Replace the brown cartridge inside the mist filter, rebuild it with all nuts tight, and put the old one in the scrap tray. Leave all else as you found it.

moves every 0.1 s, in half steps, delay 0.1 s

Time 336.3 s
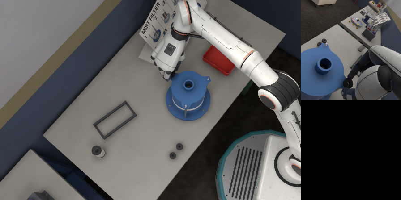C571 R493812383498600500439499421015t521542676i522592679m510564589r486561579l469559572e578750335

Ri500503499m500500503r500499502l500499502
Rt500498500m500498509r500499505l500498505
Ri499500500m499497511r500498505
Rm499498511r500498509l501498507
Rm499500507l501500505
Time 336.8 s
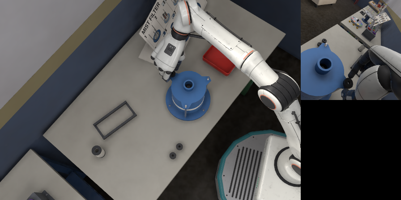C571 R493812383498600500439499421019t521539676i522596678m509561598r486559585l469557577e578750335

Ri500499500m500500503r500499507l500500504
Rm500501503r500500503l500500502
Rr500500503l500500502
hold
Rl501500502
Rm500500501l501499501
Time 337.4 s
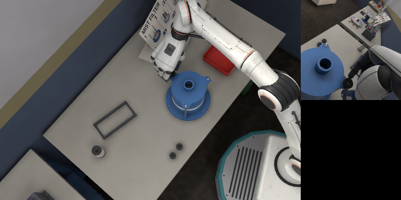C571 R493812383498600500439499421019t521539676i522596678m509562605r486558594l470556584e578750335

Rl501499501
hold
R501498498500504500500
R501498498500516500500
R502498499500526500500
R503498497500530500500
R503498497501530502500
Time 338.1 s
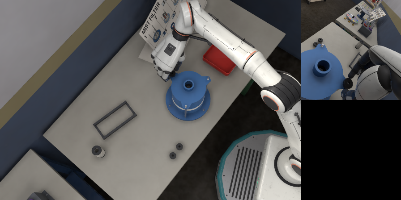C571 R493812383499600500428499430019t521539676i522595678m509561605r486558594l470556584e581746332

R502498499501530502500
R502496499501532502500
R502498499502532501500
R502498499502532501500
R501498498501532502500
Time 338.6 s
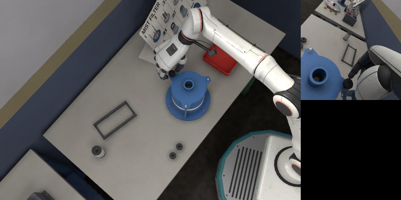C571 R493812382499600500411499454019t521539676i522595678m509561605r486558594l470556584e588739324

R503496497501532502500
R503496497502532501500
R502498499502534501500
R502498499502536501500
R503498497502536501500
